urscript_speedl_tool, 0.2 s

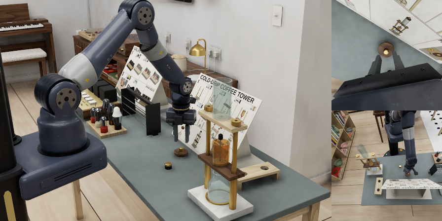R 47 692 1485, 1 100 -1, 95 -1 -30, 34. Base. Camera 762, -1 36 93, 100 2 0

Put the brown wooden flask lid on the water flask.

speedl(in_tool([-0.005, 0.003, -0.001, 0.00, 0.00, 0.00]), a=5)
rq_move(177)
set_base([0.000, 0.000, 0.00])
